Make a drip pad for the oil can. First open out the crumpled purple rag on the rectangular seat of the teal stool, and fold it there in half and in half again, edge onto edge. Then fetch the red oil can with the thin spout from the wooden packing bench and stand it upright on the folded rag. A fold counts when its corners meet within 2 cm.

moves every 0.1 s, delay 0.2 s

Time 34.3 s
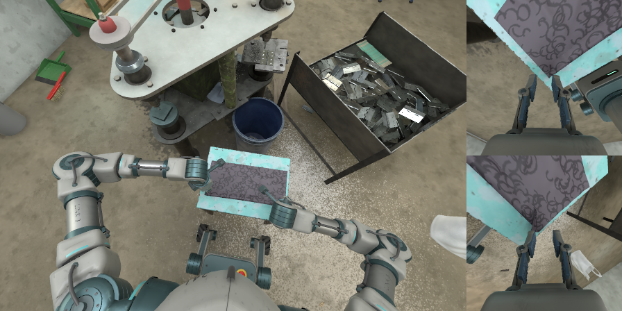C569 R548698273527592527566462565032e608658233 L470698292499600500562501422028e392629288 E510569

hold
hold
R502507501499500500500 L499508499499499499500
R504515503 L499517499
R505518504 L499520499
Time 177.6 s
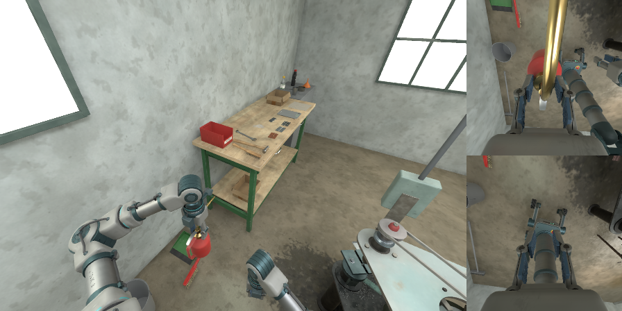C535 R521709322500600500597500477032e571683264 L468657352500600500589500454039e399632329 E530535

B453453506
B451452506
B450451506
B449449507
B448448507
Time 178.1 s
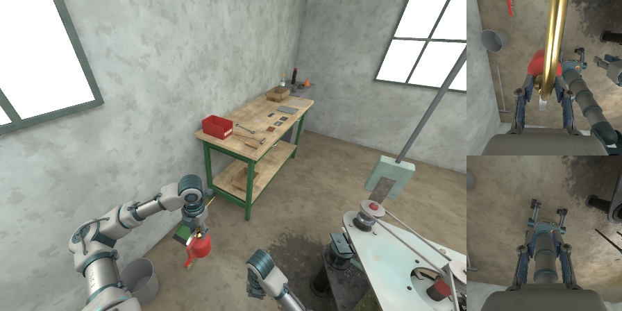C535 R521709322500600500597500477032e571683264 L468657352500600500589500454039e399632329 E530535

B447448506
B447448506
B447448507
B448448507
B449449507
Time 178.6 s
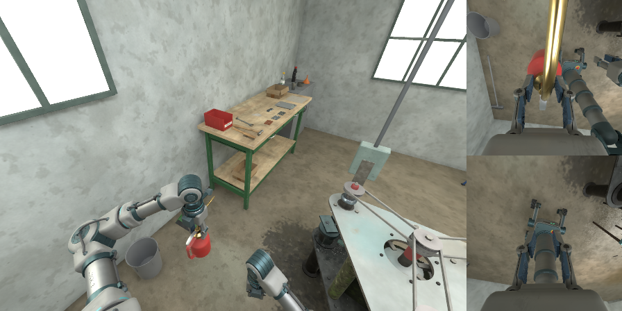C535 R520709322500600500597500477032e570683265 L468657353500600500589500454039e398632329 E530535

B450450506
B451452506
B452453506
B454455506
B457457505
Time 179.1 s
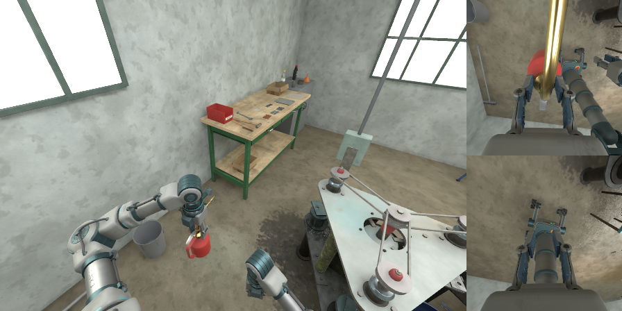C535 R520709323500600500597500477032e569683266 L468657353500600500589500454039e398632329 E530535

B459460505
B462462505
B465465504
B468468504
B471472504
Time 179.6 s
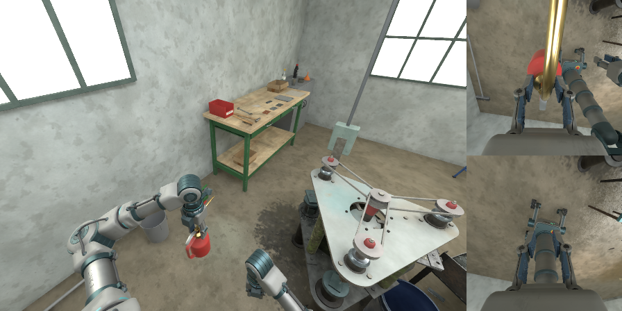C535 R519709323500600500597500477032e569683266 L467657353500600500589500454039e397632330 E530535

B474475503
B478479503
B482482502
B486486502
B490490501
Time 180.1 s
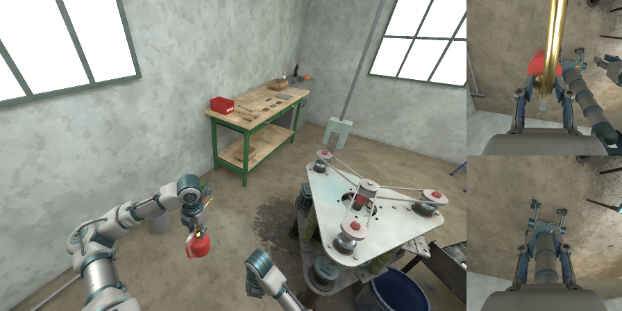C535 R519709323500600500597500477032e568683267 L467657354500600500589500454039e397632330 E530535

B494494501
hold
hold
hold
E494510
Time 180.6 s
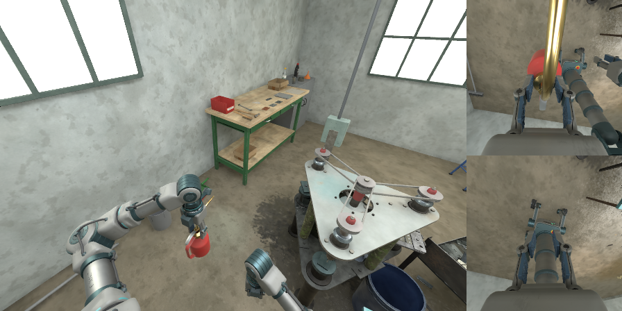C535 R519709323500600500597500477032e568683267 L467657354500600500589500454039e396632330 E530535

E481535
E463568
E449595
E443606
E449596
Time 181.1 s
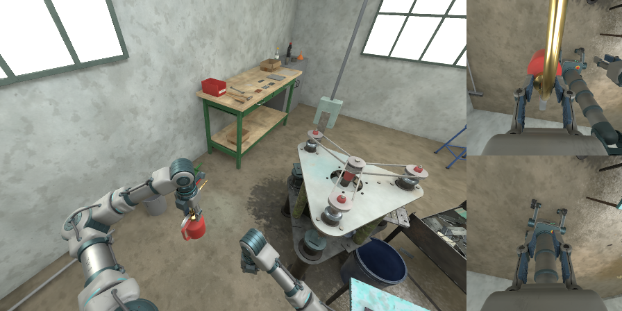C542 R514706325500600500599500484032e567680271 L459655352500600500592500460039e391629323 E526542

E464567
hold
hold
hold
hold
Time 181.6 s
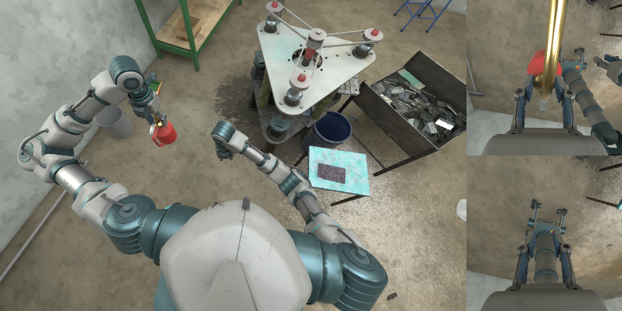C568 R491699332500600500600500507032e555672292 L432647345500600500598500483039e372622302 E512568

hold
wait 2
B500498500
B500493500
B501486500
B503479501
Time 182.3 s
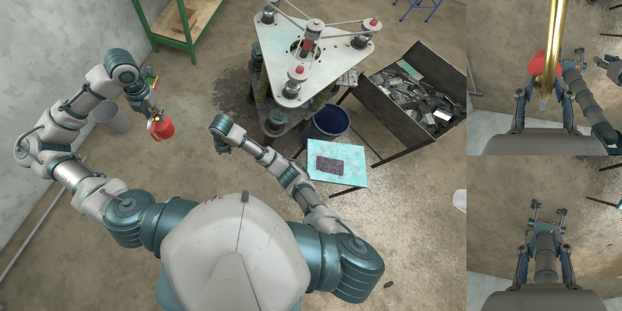C569 R490699332500600500600500508032e555672293 L431647345500600500599500484039e372621301 E511569

B504473501
B504467501
B505462501
B506457501
B506452501
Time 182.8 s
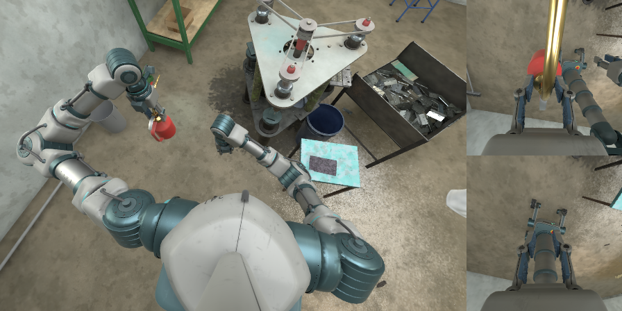C569 R492699332500600500600500508032e556673292 L433647345500600500599500483039e373622302 E511569

B506447501
B507443501
B508439501
B509435501
B509432501
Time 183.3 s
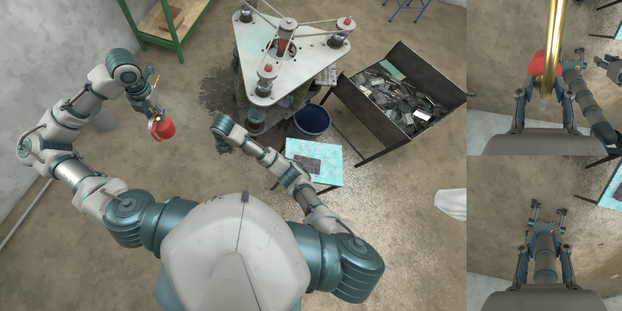C569 R492698332500600500600500508032e554673293 L433647345500600500599500483039e371622302 E511569

B509430501
B509429502
B509429502
B509428501
B509428501
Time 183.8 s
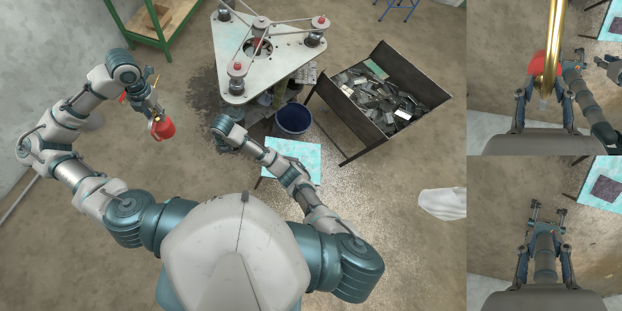C569 R491698332500600500600500508032e552672293 L432647345500600500599500483039e369622302 E511569

B510428502
B510430502
B509432501
B508434501
B508437501
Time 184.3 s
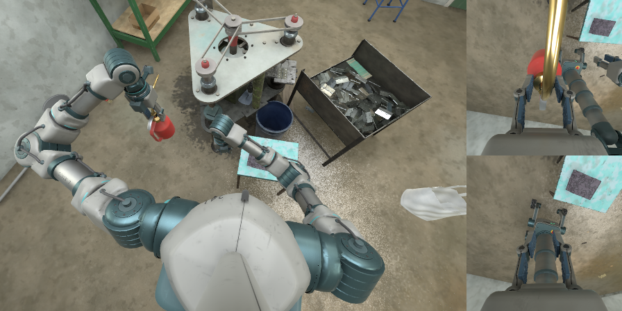C569 R490699332500600500600500508032e551672293 L431647345500600500599500484039e368621302 E511569

B508440501
B507444501
B506449501
B506454501
B505460501
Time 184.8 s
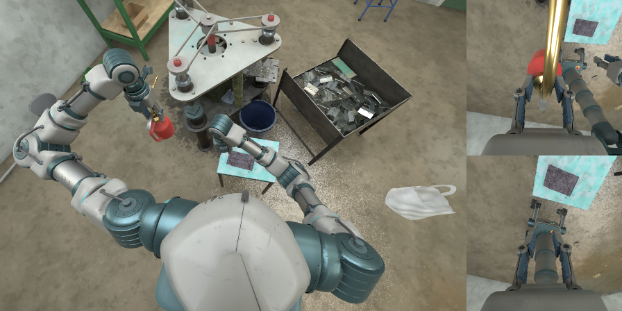C569 R489699332500600500600500508032e550672294 L430647345500600500599500484039e367621301 E511569

B504465501
B504471500
B503477500
B502483500
B502489500
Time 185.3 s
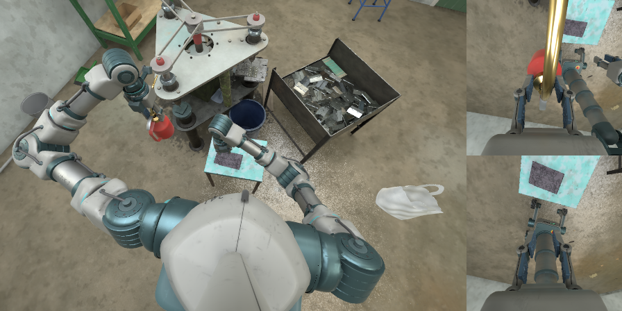C569 R488698333500600500600500508032e551672294 L429646345500600500599500484039e368621301 E511569

hold
hold
hold
hold
hold
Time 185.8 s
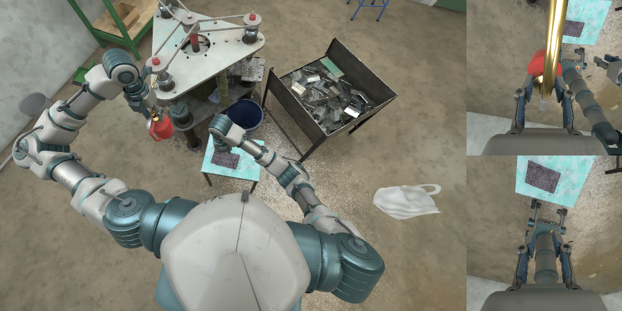C569 R489698333500600500600500508032e553672294 L430647345500600500599500484039e370621301 E511569

hold
hold
R512500497e511498503 L509508500
R521502495500499500500e525496504 L515521502
R531504493500498500500e536494504 L521532504
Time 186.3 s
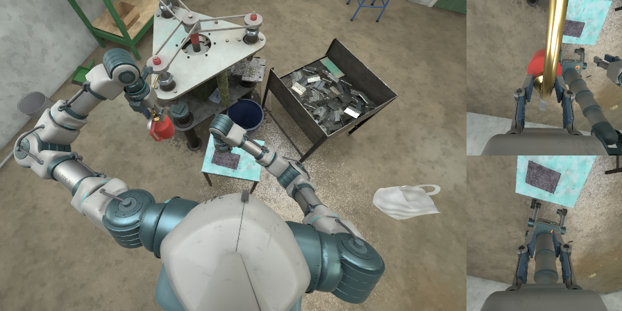C569 R490699332500600500600500508032e555672293 L431647345500600500599500484039e372621301 E511569

R538505492500497500500e544491504 L526539506
R541506491499497501500e548487503 L528542506500501500500
R541505491499498501500e547484501 L528543506
R541505491499498500500e545481499 L527543506
R541505491499498500500e544479498 L527544506
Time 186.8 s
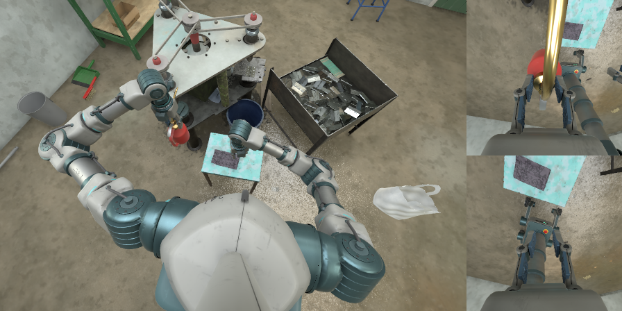C569 R508702328500600501599500513032e576669294 L443668349500600500599500483039e377630307 E511569

R540505491499498500500e542480494 L527543506
R540506491499497500500e537487488 L527543506501501500500
R540505491499497500500 L527543506
R540506490499497501500 L527544506
R539506490 L527543506500501500500
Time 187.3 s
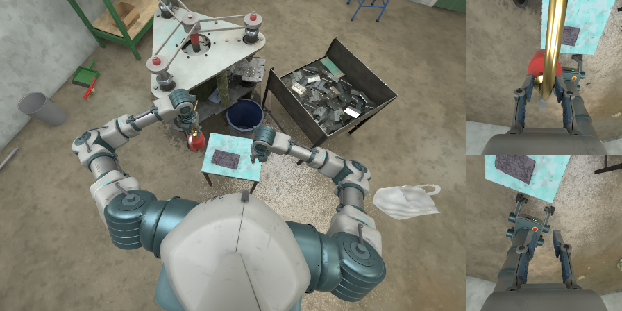C569 R529706324500600501598500518032e599659290 L457694353499600500598501482039e387644313 E511569

R539506491500498500500 L527543506
R540505491500497500500 L526542507
R540505491500497500500 L526543507
R539506491500498500500 L527543507501501499500
R539506491500498500500 L527543506
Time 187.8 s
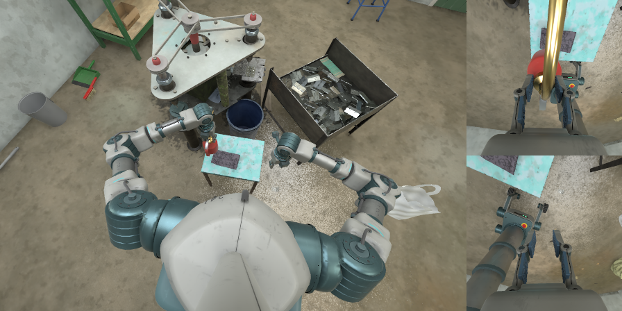C569 R550709319499600500597501523032e616656276 L471719357499600499598501481039e401658316 E511569

R538505491500497500500 L526543507
R535504491500497500500 L524543506e536515503
R527503493 L518540504501501500500e531512502
R517502496 L511535503
R508500497 L505532501
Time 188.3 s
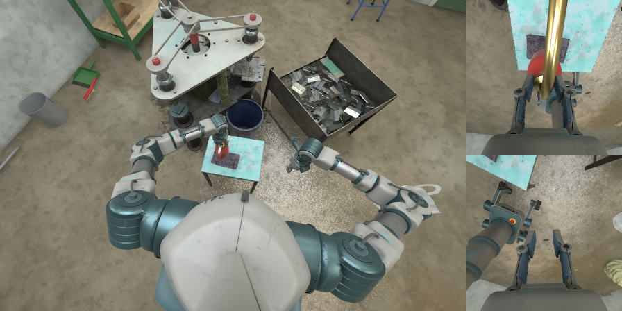C569 R569713315499600501596500527032e628650262 L484744361500600499598500480039e419668317 E511569

R503499498 L501530501
L499530500
L499530500
L498528500
L498523499
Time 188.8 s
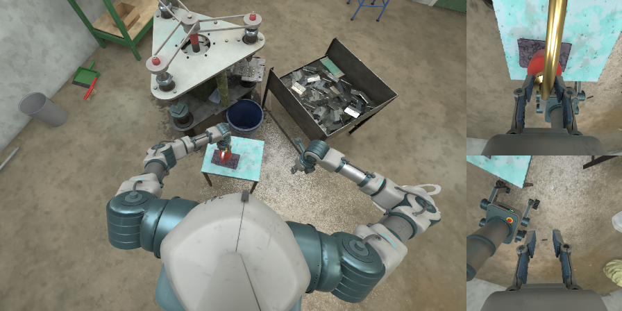C569 R573714314499600501596500527032e630648258 L487763362500600500598500480039e430674315 E511569

L498512499
hold
hold
hold
hold
hold
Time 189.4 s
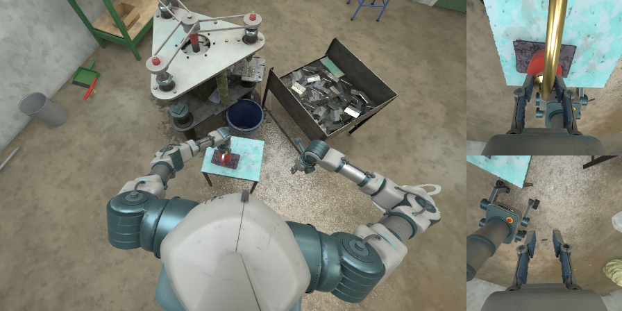C569 R572714314499600501596500527032e630648258 L486772362500600500598500480039e437677313 E511569

R498498499 L498498500
L498498501
R498498500500499500500
L499497499
hold
hold
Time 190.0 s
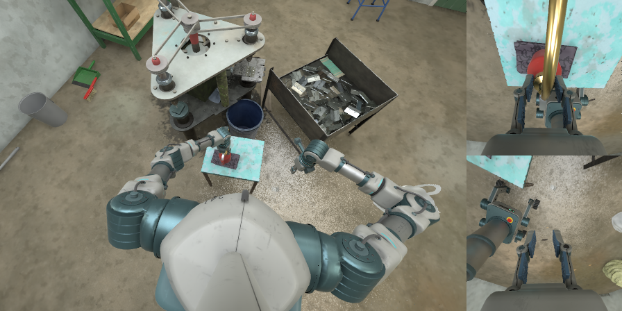C569 R572714314499600500596501528032e630648259 L486772362500600500598500480039e437677313 E511569

L499498500
L499501500
L500502499
L500503498
L499503499
L499503499
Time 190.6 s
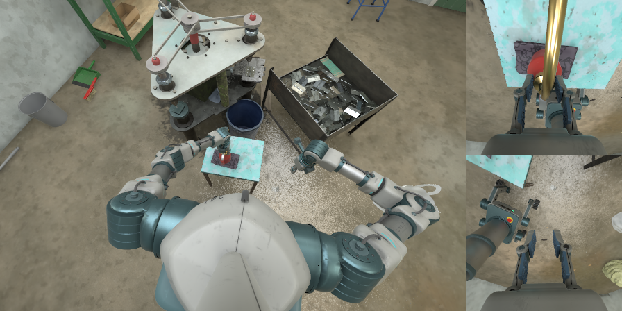C569 R572714314499600500596501528032e630648259 L486773362500600500598500480039e438677313 E511569

L499503500
L499503499
L499502499
L500502499
L499503499
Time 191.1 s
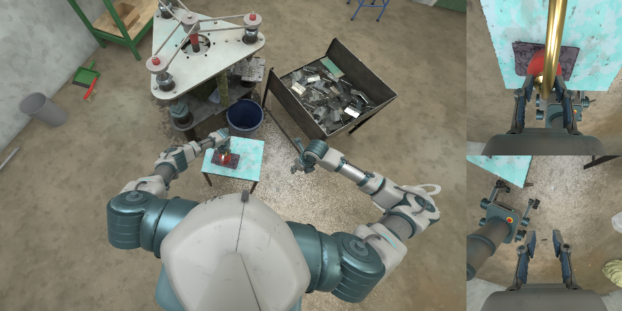C569 R572714314499600500596501528032e630648259 L486777362500600500598500480039e441678312 E511569

L499497499
hold
hold
hold
hold
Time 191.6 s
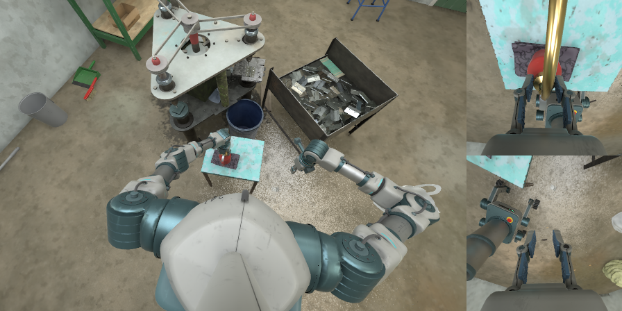C569 R572714315499600500596501528032e629649259 L486777363500600500598500480039e441678312 E511569

hold
hold
hold
L499499499500500500513
hold
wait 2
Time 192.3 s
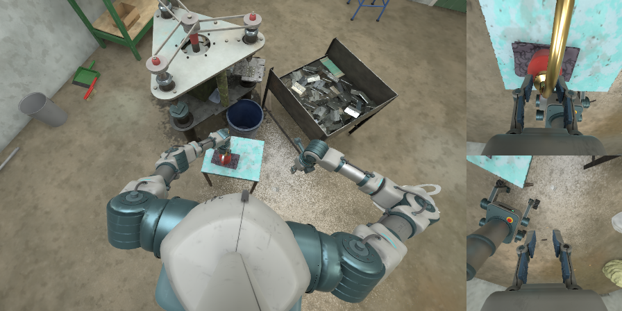C569 R572714315499600500596501528032e629649259 L486777363500600500598500480048e442678312 E511569

L499498499500500500523
hold
L499493499
L499481499
L499469499
